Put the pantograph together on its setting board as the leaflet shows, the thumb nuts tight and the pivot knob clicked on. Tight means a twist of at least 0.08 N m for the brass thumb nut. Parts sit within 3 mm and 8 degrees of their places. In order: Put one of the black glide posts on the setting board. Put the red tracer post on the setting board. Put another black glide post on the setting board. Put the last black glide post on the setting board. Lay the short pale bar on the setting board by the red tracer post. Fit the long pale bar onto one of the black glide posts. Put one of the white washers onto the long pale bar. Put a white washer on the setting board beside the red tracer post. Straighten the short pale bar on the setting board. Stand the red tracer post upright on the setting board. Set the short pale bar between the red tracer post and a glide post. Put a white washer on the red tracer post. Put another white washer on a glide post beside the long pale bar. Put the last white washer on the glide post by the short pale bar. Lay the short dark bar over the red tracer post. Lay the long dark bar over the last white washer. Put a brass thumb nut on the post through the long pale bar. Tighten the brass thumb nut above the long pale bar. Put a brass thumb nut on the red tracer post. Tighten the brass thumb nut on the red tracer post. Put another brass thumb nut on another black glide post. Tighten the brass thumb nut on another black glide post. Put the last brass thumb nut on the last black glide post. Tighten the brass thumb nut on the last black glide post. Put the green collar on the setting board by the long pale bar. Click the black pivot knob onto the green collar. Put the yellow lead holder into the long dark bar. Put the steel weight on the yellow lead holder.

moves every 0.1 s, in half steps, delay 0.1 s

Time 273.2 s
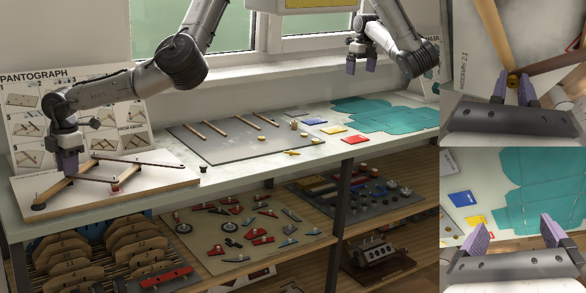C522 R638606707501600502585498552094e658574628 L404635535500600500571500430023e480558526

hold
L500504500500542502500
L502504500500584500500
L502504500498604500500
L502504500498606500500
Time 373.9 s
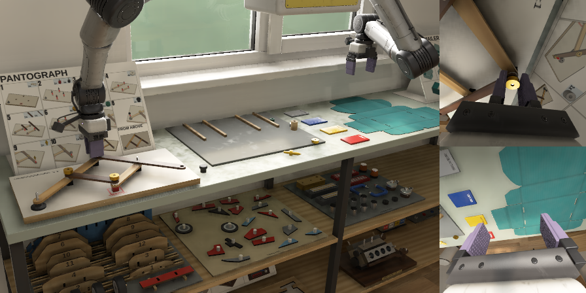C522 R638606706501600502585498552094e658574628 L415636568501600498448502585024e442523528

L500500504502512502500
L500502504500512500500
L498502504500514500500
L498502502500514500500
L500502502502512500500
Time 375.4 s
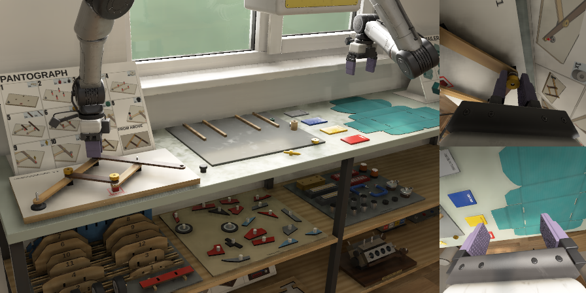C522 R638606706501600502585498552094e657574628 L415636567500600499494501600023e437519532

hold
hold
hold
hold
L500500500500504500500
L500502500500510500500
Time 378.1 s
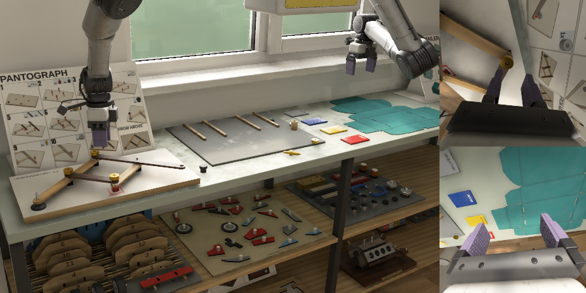C522 R637606706501600502585498552094e658574628 L423627573500600498494502600037e448521523

L597486560e593582466
L604492565502496500500e575576484
L602496567502496500500e546562501
L597498564500496500500e533558510
L598498566500496500500e534562516
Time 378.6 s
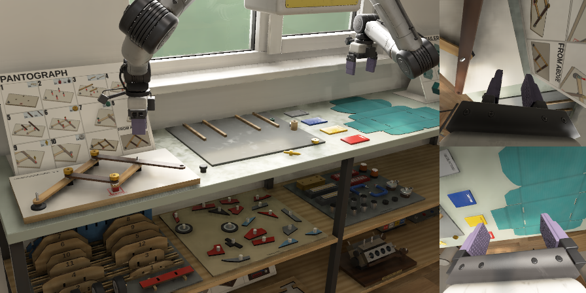C522 R638606706501600502585498552094e658574628 L449624590499600499490501600037e464539520

L600500568502496498500e527562525
L600502568502496498500e526566531
L598504568500496500500e538576536
L600504568500496500500e555582542
L600504568502496500500e564580547
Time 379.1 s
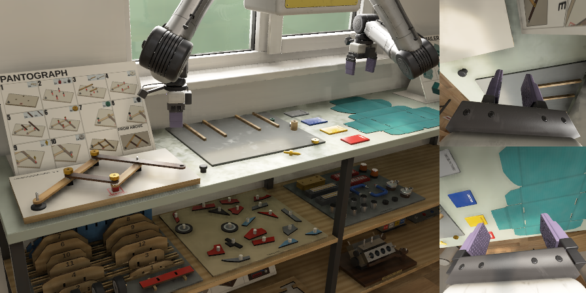C522 R638606706501600502585498552094e657574628 L475625607500600499487501599037e475558528

L587506559e559570544
L569508547500498500500e550554539
L547510529
L532510515500498498500
L515506506
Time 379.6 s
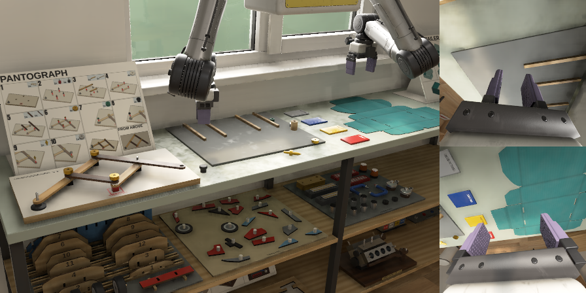C522 R638606707501600502585498552094e657574628 L492627618500600499485501599037e486571537

hold
hold
hold
hold
Le460492504
Le421482511
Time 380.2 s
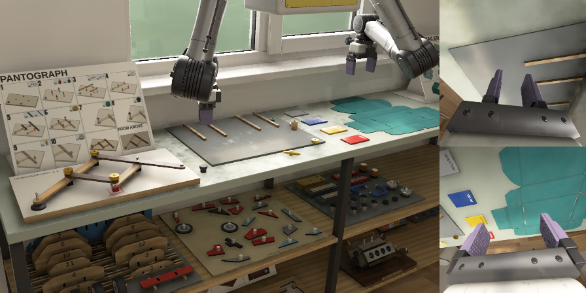C522 R638606706501600502585498552094e657574628 L493627618500600500484501599037e484570537

Le403478519
L498500500500500500500e406476524
Le411476530
Le417474535
Le424476537
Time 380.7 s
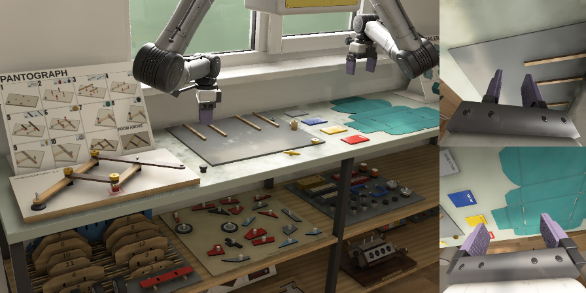C522 R638606707501600502585498552094e657574628 L492627618500600500484500599037e460564544

Le430476540
Le436476541
Le442476543
L500500500e446478544
Le450478544
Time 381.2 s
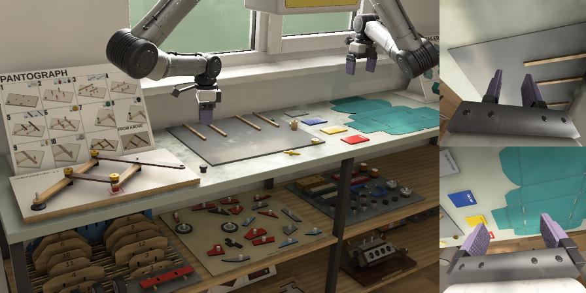C522 R638606707501600502585498552094e657574628 L492627618500600500484500599037e444558555

Le455478545
Le459478545
L500500500e463480544
Le467480544
Le469482546
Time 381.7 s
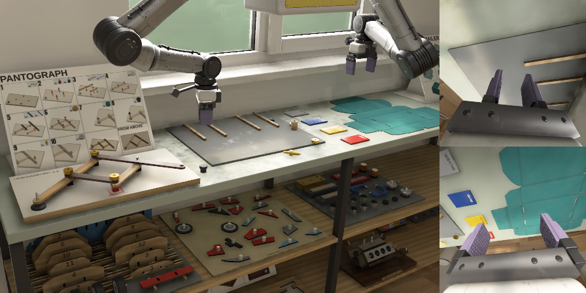C522 R638606707501600502585498552094e657574628 L492627618500600500484500599037e434553567

Le471482547
Le473482547
hold
hold
hold
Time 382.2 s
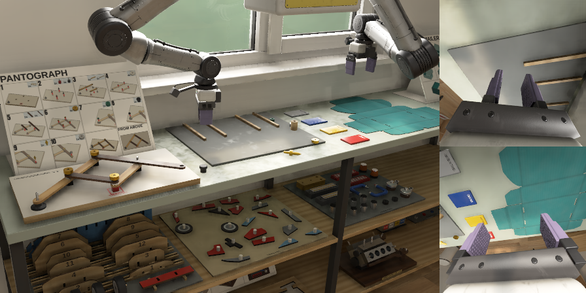C522 R638606707501600502585498552094e658574628 L492627618500600500484500599037e429550575

hold
hold
L510496501
L524494501
L547492505500498500500
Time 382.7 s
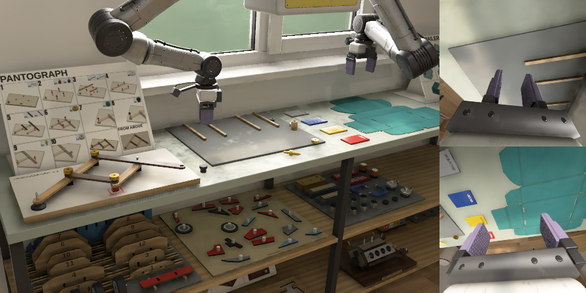C522 R638606706501600502585498552094e657574628 L494627618500600500484500599037e430551576

L567490509e530548533
L592492512500496500500
L608494512500496500500
L618498509500496500500
L620500509500496500500
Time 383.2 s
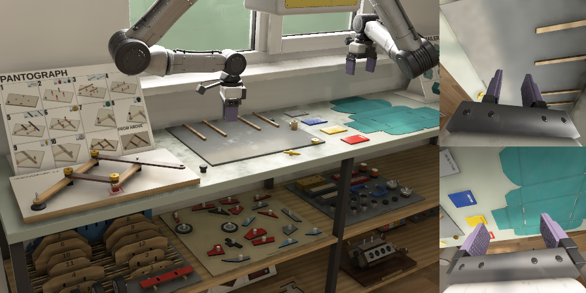C522 R638606707501600502585498552094e657574628 L518625621500600500481500598037e444569586

L618500511500494500500
L618500511
L620500511500496500500
L622500509500496500500e615550538
L620502511500496500500e615540536
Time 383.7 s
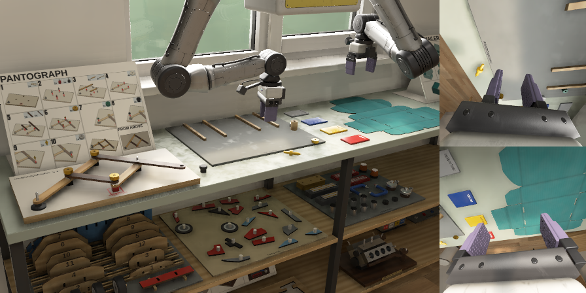C522 R638606706501600502585498552094e657574628 L550625624500600500477500597037e473586595

L616508515500496500500e612532530
L612520516500496500500e607522523
L606534513500496498500e599514519
L587542509500496498500
L565544505
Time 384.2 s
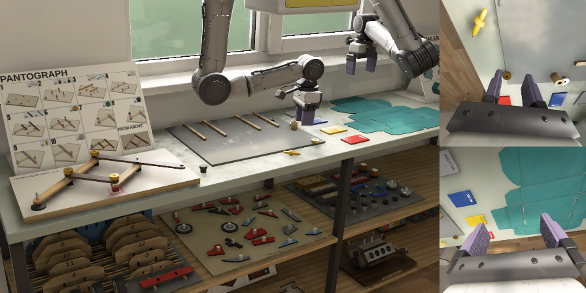C522 R638606707501600502585498552094e657574628 L578631627500600499473501596037e500592601

L542534501
L526522501500498500500
L512510501
hold
hold
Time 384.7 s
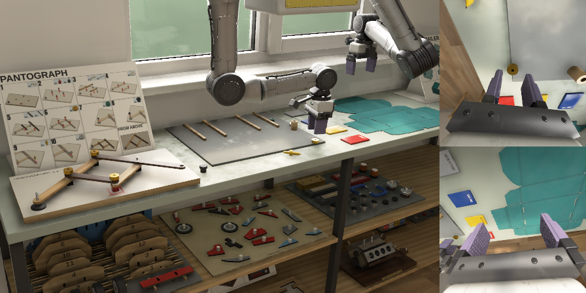C522 R638606707501600502585498552094e657574628 L585637627499600499472501596037e506592602

hold
hold
L500506500
L500514498
L500526498
L500534500
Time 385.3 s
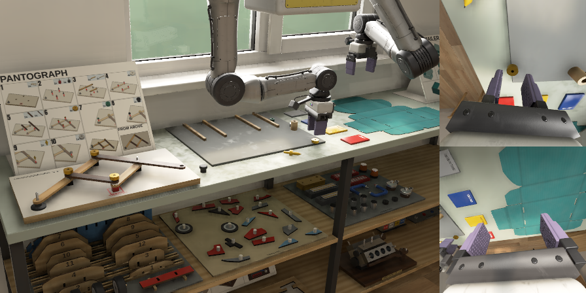C522 R638606707501600502585498552094e657574628 L585639627500600499472501596037e506592601

L500536502502500498500
L500530500
L498520498
L500510498
hold
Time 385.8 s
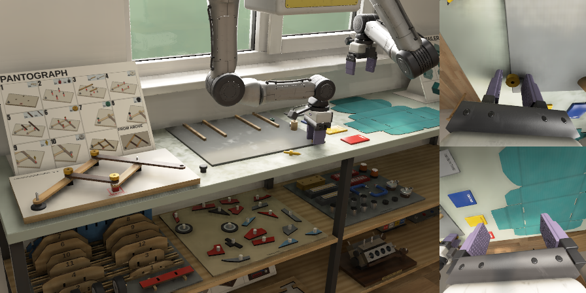C522 R638606706501600502585498552094e657574628 L584646627500600500472500596037e506592601

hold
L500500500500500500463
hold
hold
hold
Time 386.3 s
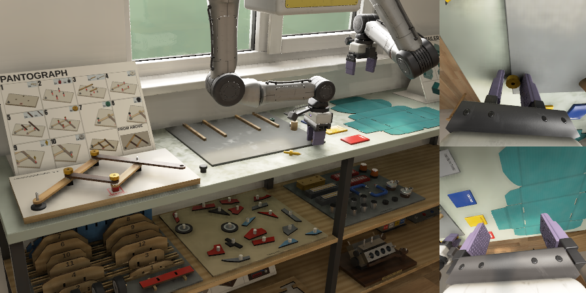C522 R638606707501600502585498552094e657574628 L584646627500600500472500596025e506592601

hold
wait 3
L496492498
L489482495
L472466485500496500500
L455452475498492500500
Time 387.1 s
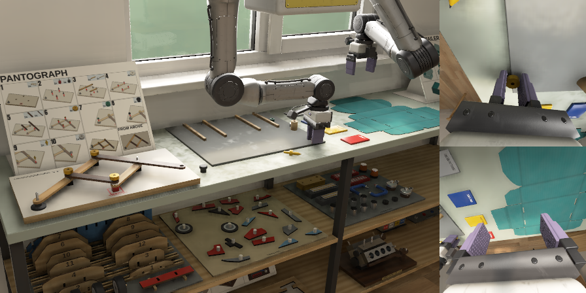C522 R638606707501600502585498552094e657574628 L583644626501600500472500596024e503592600

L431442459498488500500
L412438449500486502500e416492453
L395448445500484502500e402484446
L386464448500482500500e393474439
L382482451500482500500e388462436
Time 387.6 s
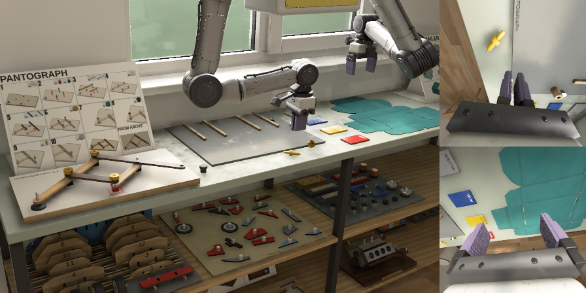C522 R638606707501600502585498552094e658574628 L562629615501600500461501592000e481589587

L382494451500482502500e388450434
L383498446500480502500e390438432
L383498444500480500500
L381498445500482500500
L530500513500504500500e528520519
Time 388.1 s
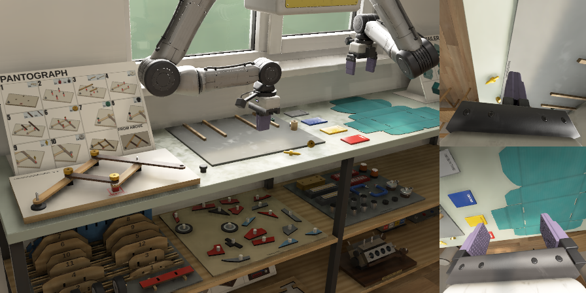C522 R638606707501600502585498552094e657574628 L531627602501600500446500584000e452571569

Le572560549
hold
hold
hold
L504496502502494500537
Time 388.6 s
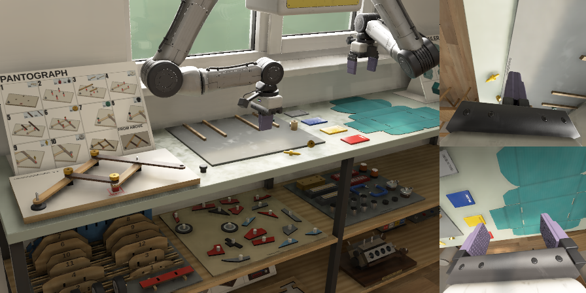C522 R637606706501600501585499552094e657574628 L537628604500600500448500586000e461579574

L523494510504486496500
L534490512505472493500
L540490516509456493500
L555494524513442493500
L566498531517432490500
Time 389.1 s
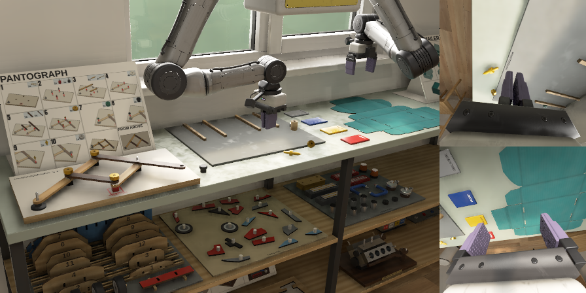C522 R637606706501600502585498552094e657574628 L545626608504600506429499570015e470582570

L570498533519428490500
L568500529519426490500e589514466
L565508527519426492500e591510470
L563518527520426496500e597506471
L565530527520428498500e606504476
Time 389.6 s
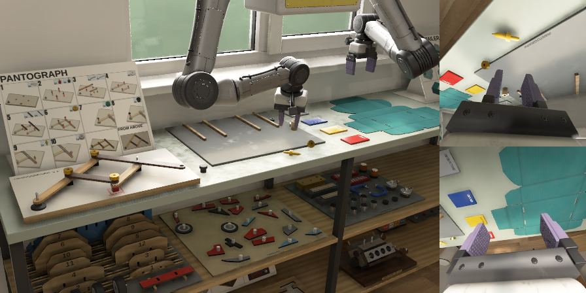C522 R638606707501600502585498552094e657574628 L562627616502597525401499511037e494586561

L565536525520430500500e609502486
L559538522518438502500e600498497
L548536519514448502500e587496505
L534528512510464503500e561496505
L519516506506478501500
